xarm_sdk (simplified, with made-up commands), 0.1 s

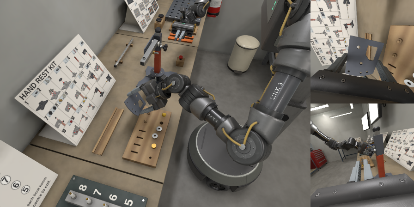R 469 -9 226, 1 100 0, 100 -1 1, 10. L 537 375 135, 77 19 -61, -64 22 -74, 85. Base. Camera 294 856 771, 20 -61 -77, -95 -33 1
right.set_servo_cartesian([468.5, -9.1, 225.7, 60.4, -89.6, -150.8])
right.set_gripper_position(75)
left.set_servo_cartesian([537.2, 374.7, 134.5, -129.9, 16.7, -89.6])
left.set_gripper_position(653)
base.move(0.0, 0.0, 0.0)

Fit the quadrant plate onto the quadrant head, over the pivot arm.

right.set_servo_cartesian([468.4, -9.5, 225.8, 62.4, -89.6, -152.8])
right.set_gripper_position(76)
left.set_servo_cartesian([516.7, 352.5, 145.2, -122.8, 16.9, -90.0])
left.set_gripper_position(594)
